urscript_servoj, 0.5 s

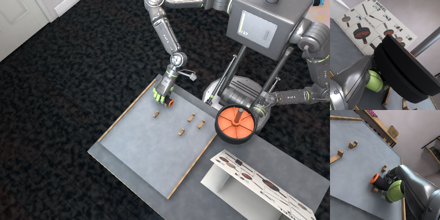R joints 102 48 -124 116 34 -58 92, 519 -209 39, 14 -5 -99, 99 0 14, 24, tips 16 27 124, 21 66 126, 4 67 125, -13 67 121, -27 63 109. L joints -5 34 -29 125 -41 -42 149, 473 156 67, 75 -63 -17, -65 -76 -3, 25, tips 15 -25 124, 21 -65 125, 4 -66 125, -12 -65 122, -28 -63 109. Torso joints 378. Base. Camera 941 250 1156, -30 -34 -89, -62 78 -8
servoj([1.7761, 0.8379, -2.1700, 2.0162, 0.5970, -1.0072, 1.6086]) # right
rq_move(190) # right
set_thumb([0.016, 0.027, 0.124]) # right
set_index([0.021, 0.066, 0.126]) # right
set_middle([0.004, 0.067, 0.125]) # right
set_ring([-0.013, 0.067, 0.121]) # right
set_little([-0.027, 0.063, 0.109]) # right
servoj([-0.0924, 0.5966, -0.5130, 2.1816, -0.7176, -0.7405, 2.6031]) # left
rq_move(187) # left
set_thumb([0.015, -0.025, 0.124]) # left
set_index([0.021, -0.065, 0.125]) # left
set_middle([0.004, -0.066, 0.125]) # left
set_ring([-0.012, -0.065, 0.122]) # left
set_little([-0.028, -0.063, 0.109]) # left
set_torso([0.378])
set_base([0.000, 0.000, 0.0000])

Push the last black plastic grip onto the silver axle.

servoj([1.8836, 0.8476, -2.1595, 2.0906, 0.6325, -1.0616, 1.5300]) # right
rq_move(229) # right
set_thumb([0.019, 0.060, 0.111]) # right
set_index([0.020, 0.046, 0.119]) # right
set_middle([0.004, 0.056, 0.121]) # right
set_ring([-0.012, 0.062, 0.120]) # right
servoj([-0.0900, 0.5977, -0.5136, 2.1832, -0.7132, -0.7429, 2.6008]) # left
rq_move(227) # left
set_thumb([0.017, -0.059, 0.112]) # left
set_index([0.020, -0.046, 0.118]) # left
set_middle([0.004, -0.055, 0.121]) # left
set_ring([-0.013, -0.062, 0.120]) # left
set_torso([0.377])
set_base([0.000, 0.000, -0.0002])
